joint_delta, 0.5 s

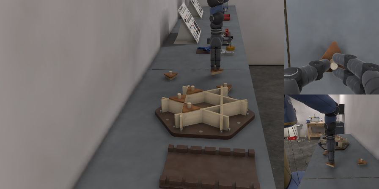R joints 96 84 -122 116 -63 -7 41, 507 -572 60, 2 8 -100, 20 98 8, 3, tips 0 -14 176, 15 11 178, -15 13 178. Torso joints 830. Camera 831 1173 669, 6 -91 -40, -100 -3 -7

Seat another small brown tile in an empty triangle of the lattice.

R533492569572403525593497t500502499i500499500m500498499
